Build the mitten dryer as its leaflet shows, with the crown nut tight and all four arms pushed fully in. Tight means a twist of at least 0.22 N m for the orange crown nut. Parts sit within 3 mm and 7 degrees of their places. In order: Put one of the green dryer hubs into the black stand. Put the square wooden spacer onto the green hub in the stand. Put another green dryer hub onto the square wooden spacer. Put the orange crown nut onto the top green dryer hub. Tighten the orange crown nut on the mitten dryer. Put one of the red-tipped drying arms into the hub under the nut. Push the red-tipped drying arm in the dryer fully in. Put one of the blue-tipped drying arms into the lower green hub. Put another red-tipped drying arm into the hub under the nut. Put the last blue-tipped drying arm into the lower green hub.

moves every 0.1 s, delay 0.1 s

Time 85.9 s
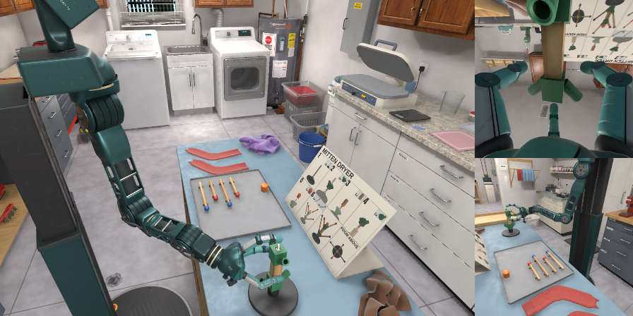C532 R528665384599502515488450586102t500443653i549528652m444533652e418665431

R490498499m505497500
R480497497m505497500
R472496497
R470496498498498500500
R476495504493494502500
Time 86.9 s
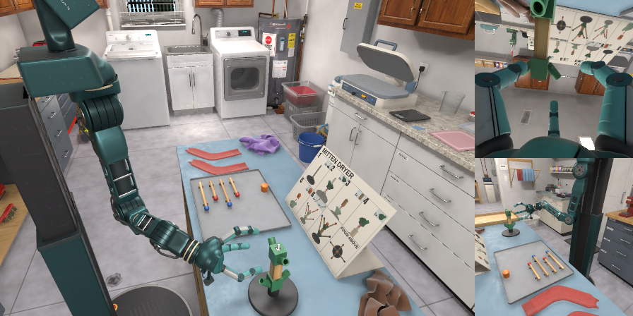C532 R512661388594514530477466591097t500443653i549528652m450529652e411666434

hold
hold
R501500500
hold
R501500500
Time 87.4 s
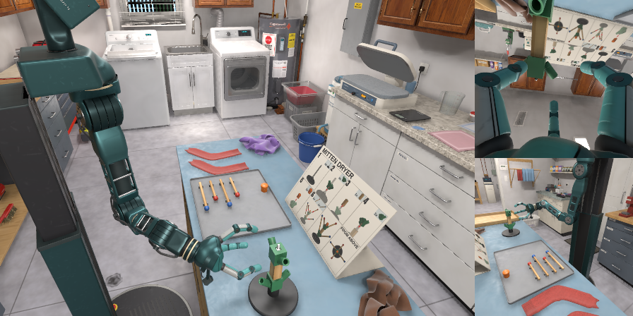C532 R512661388594514530476466591097t500443653i549528652m450529652e411666434

R501500500
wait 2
R498498510495495503500t500499500i499499500m501499500
R495497519490490505500t500505500i494496500m506496500
R494496525488488505500t500510500i489494500m511494500
R494496529488488505500t500511500i489494500m511494500
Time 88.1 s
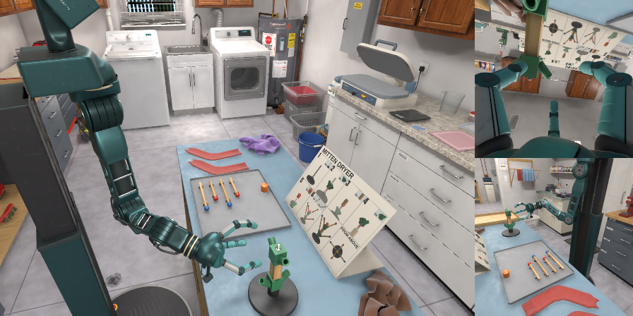C532 R510661394590522537469473591092t500445653i546527652m453527652e411666435

R496496532487488506500t500511500i489494500m510494500
R498497535487488506500t500512500i490494500m510494500
R499497538488488505500t500512500i491495500m510494500
R501498540488488505500t500503499i497498499m504498499
R503498542488488506500t500508498i490494498m510494498
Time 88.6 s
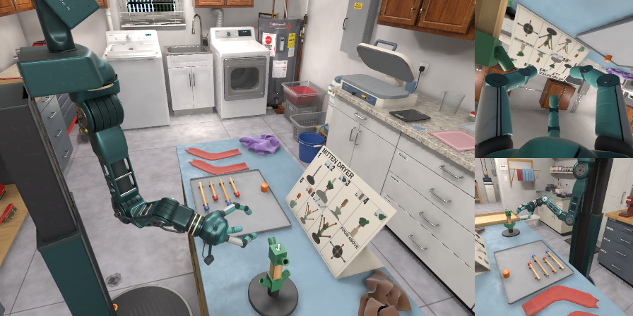C532 R509659415576542549449492586055t500464653i531518652m469518652e410666437

R504499543488488506500t500501500i500500501m501500500
R504500544488488505500t500507499i493496499m507496499
R505501545488487505500t500500501i502501501m498501501
R507502545488488505500t500503499i496497499m504498499
R509504545489488505500t500499501i503502501m497502501
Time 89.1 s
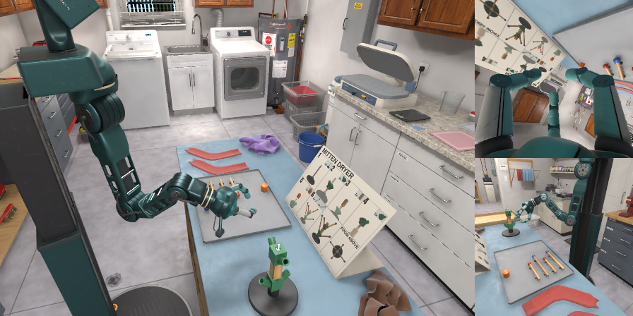C532 R511660439560561552432505573046t500468652i527515652m473515652e415666439

R510505546489488505500
R510506547489489505500
R511506547489489505500t500499500
R512507546488489505500
R511508544488489505500
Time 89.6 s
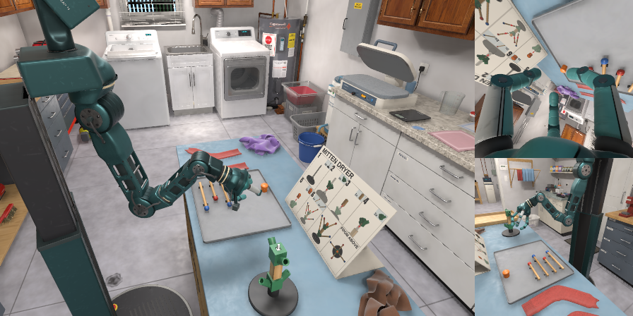C532 R515664462544575549419511557050t500467652i529517652m471517652e426664444

R511508544489489505500
R512509543489489505500
R514510543488488505500
R515513542488488506500
R515516541488489506500
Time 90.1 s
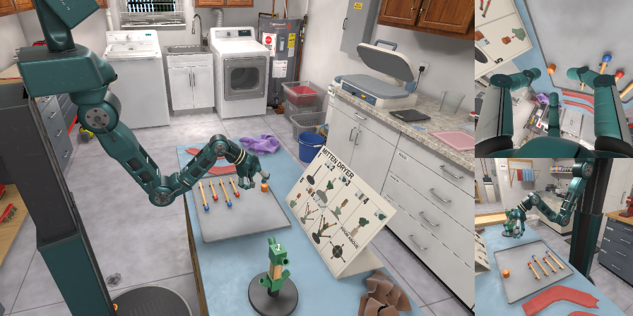C532 R522670487525590536407512533050t500467652i529517652m471517652e440658455

R514517539488489505500
R514518537488488504500
R514519533488488505500
R515520530488488505500
R514521528488488505500
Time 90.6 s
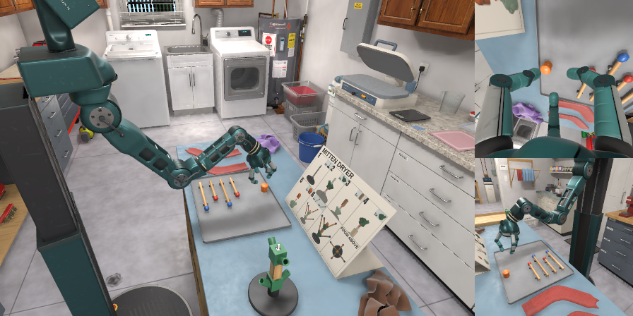C532 R529680504510598520401508512050t500466652i529517652m471517652e452647469

R512522526489489504500
R510521521490490504500
R508519516491491503500
R506518510494494502500
R504518507
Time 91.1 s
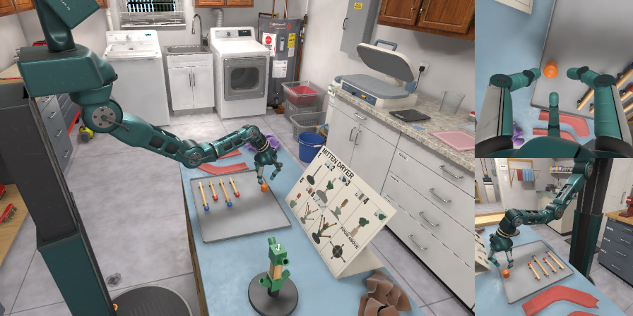C532 R534692516499600500400499491050t500466652i529517652m471517652e461633479

R502517503
R501515501
R500513500
R500511500
R500509499
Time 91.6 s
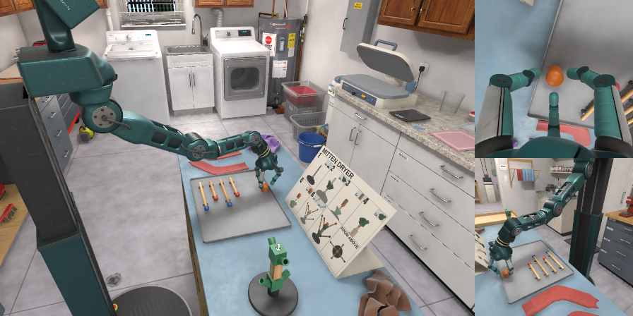C532 R535700517500600500400500491050t500466652i529517652m471517652e462631481

R500507499
R500504499
R500502500
R500501500
hold
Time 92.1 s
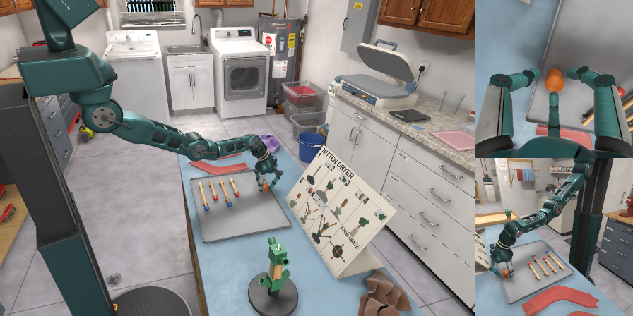C532 R535702516500600500400500491050t500466652i529517652m471517652e462630481

hold
Rt500505500i496498500m504498500
hold
Ri496498500m504498500
Rt500505500i496498500m504498500
Ri496498500m504498500
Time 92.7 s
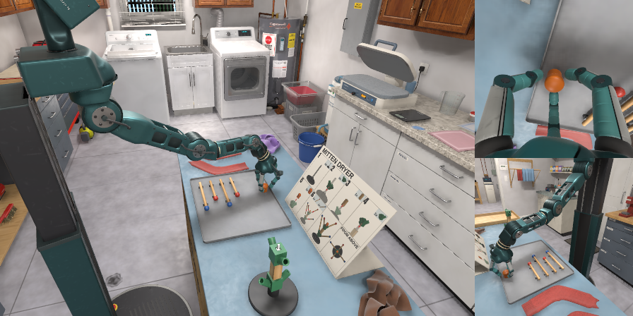C532 R535702516500600500400500491039t500473652i524514652m476514652e462630481

Rt500505500i496498500m504498500
Rt500505500i496498500m504498500
Ri496498500m504498500
Rt500505500i496497500m504498500
Rt500503499i496498498m504498498
Rt500508496i489494494m511494494
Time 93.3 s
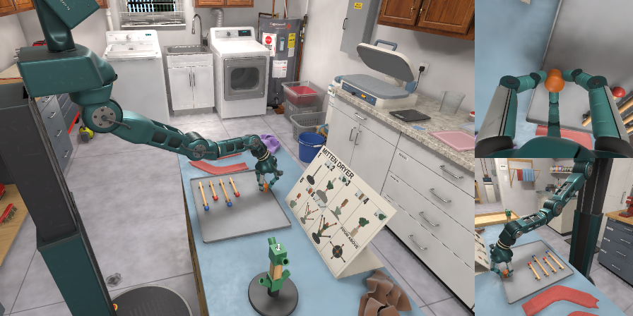C532 R535702516500600500400500491031t500478653i521512653m479512653e462630481

Rt500514493i482490490m518490490
Rt500515493i481489490m519489490
R500500500m518490491
hold
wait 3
R500498500
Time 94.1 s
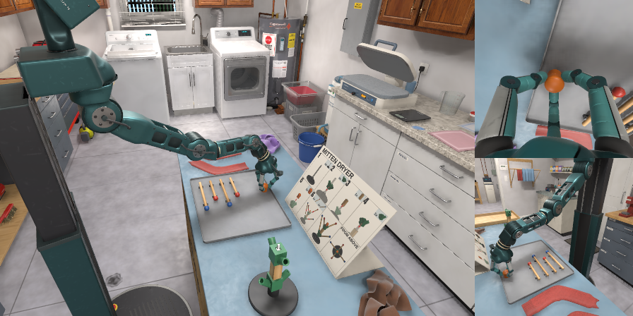C532 R535702516500600500400500491028t500479652i520511652m480511652e462630481

R500491500e500491500
R500483500e501481501
R500476500e500478500
R499473500e498481499
R499474500e499481499
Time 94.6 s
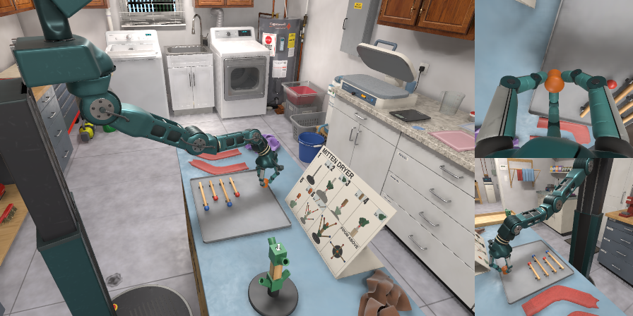C532 R535691517500600500400500491028t500479652i520511652m480511652e462622481

R500478500e500479500
R500481499e500479500
R500484499e501477501
Re502483501
hold
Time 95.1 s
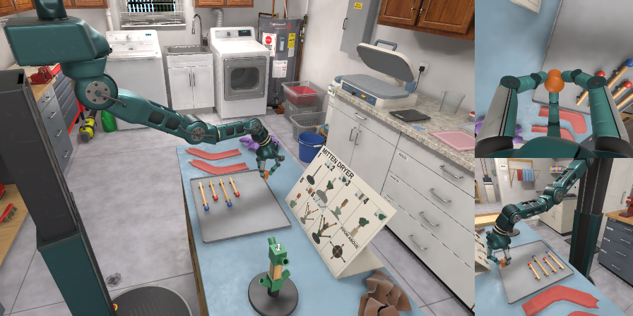C532 R534683516500600500400500491028t500479652i520511652m480511652e462611481

hold
R501499501
hold
R500498500
R498494495
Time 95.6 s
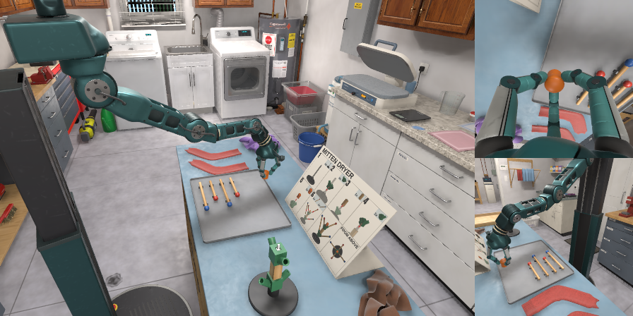C532 R535683516500600500400500491028t500479652i520511652m480511652e462611481

R496489488500501500500
R494484480500504500500
R493480473500507500500
R493477466500509501500
R495475460499510501500
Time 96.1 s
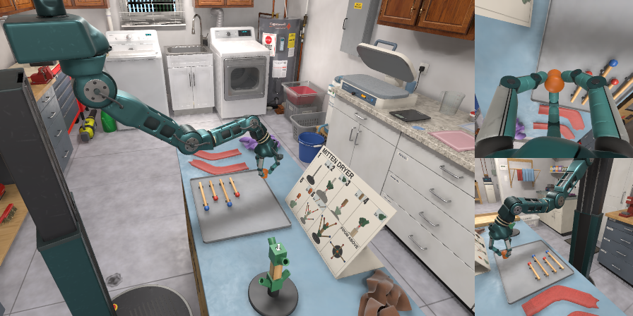C532 R532673503500600501400500502028t500479652i520511652m480511652e456622473

R497474458499510500500
R497475458500509500500
R498477457500509501500
R498478456499508501500
R499479455499508501500
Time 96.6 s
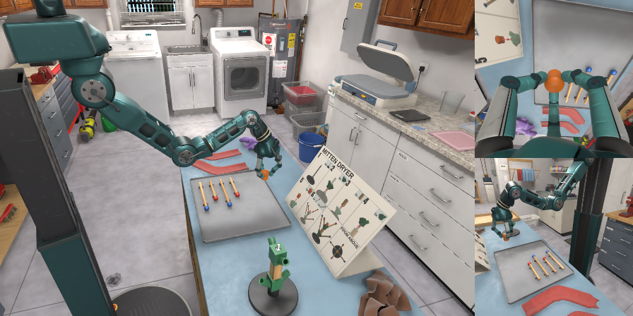C532 R530661482500600501401500517028t500479652i520511652m480511652e455627463

R499481454499508501500
R500482453499507501500
R500483452500507500500
R501482452500507500500
R501482453500507500500
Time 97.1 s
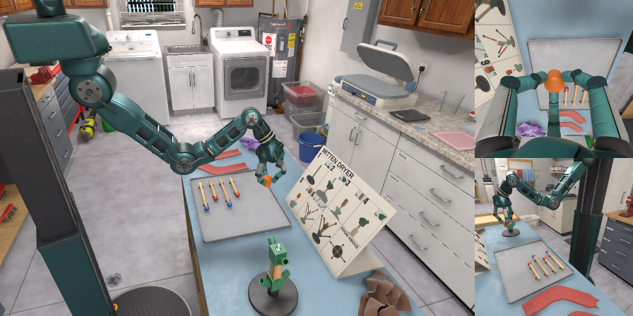C532 R530651456500600501405500531028t500479652i520511652m480511652e457628452

R502482453499508500500
R501484453499508501500
R501485453500507500500
R501487452500507500500
R501488452499508500500
